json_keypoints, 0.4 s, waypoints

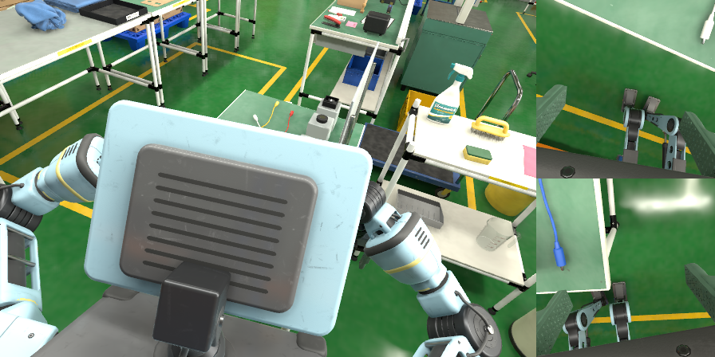R 506 -219 133, 0 0 -100, 0 -100 0, 110. L 451 232 186, 0 0 -100, 0 -100 0, 110. Base. Camera 9 -74 816, 72 8 -69, 21 -97 10
{"right": {"points": [506.3, -219.2, 253.0, 506.4, -154.2, 133.0, 506.4, -284.2, 133.0]}, "left": {"points": [451.6, 231.6, 306.0, 451.5, 166.7, 186.0, 451.4, 296.7, 186.1]}, "base": [0.0, 0.0, 0.000]}

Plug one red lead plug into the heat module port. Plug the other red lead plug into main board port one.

{"right": {"points": [506.0, -219.0, 253.2, 506.1, -154.1, 133.2, 506.1, -284.1, 133.3]}, "left": {"points": [451.2, 231.7, 306.1, 451.2, 166.8, 186.0, 451.0, 296.8, 186.1]}, "base": [-8.9, 47.0, -0.060]}
